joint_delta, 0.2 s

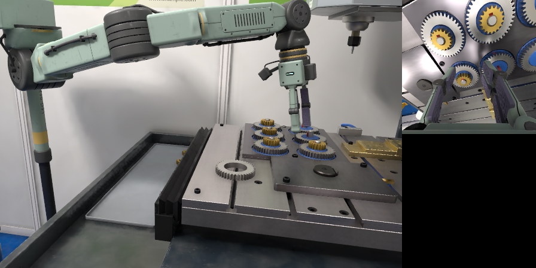R joints 30 104 -88 64 -88 91 -126, 904 10 926, 19 -7 -98, 34 94 0, 50. Torso joints 603. Base. Camera 775 -747 1111, -14 95 -29, 99 16 4

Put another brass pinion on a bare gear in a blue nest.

R537512514636512502602497 B500500500
